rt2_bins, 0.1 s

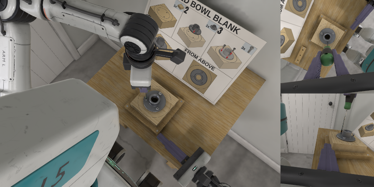R 306 -53 851, 9 98 -17, 100 -9 0, 0. L 378 80 1020, 1 0 -100, -79 -61 -1, 31. Base. Camera 196 -101 1641, 23 25 -94, 65 -76 -5

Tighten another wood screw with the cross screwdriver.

0 128 128 128 128 128 128 255 129 128 128 128 129 87 255 128 128 128
